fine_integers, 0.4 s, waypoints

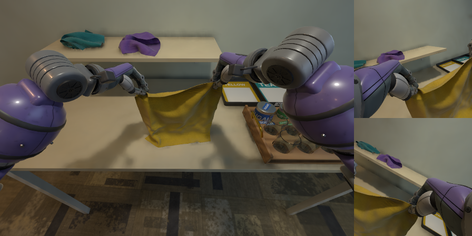R 553 -115 1050, 30 22 -93, 94 9 32, 0, tips 15 44 124, 24 51 126, 6 50 125, -10 43 56. L 549 108 1023, 23 -43 -87, -96 5 -28, 0, tips 17 -47 122, 24 -58 125, 7 -54 124, -10 -43 56. Base. Head 0 46. Camera 173 0 1295, 70 0 -72, 0 -100 0
55334,-11534,104960,19856,22650,5696,0,1501,4372,12431,2449,5063,12585,553,4951,12518,-990,4346,5554,54946,10835,102344,19449,-21865,7412,0,1669,-4662,12204,2354,-5756,12521,707,-5429,12397,-993,-4271,5571,0,0,0,15,7986

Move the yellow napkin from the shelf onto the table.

67146,-11698,94884,20098,22769,5419,0,1881,7496,10785,1857,3302,11767,477,3428,11561,-989,4353,5556,67281,10706,91795,19698,-21920,6877,0,1893,-6879,10985,2041,-4310,11898,540,-4249,11747,-991,-4227,5576,20,0,0,8,7983
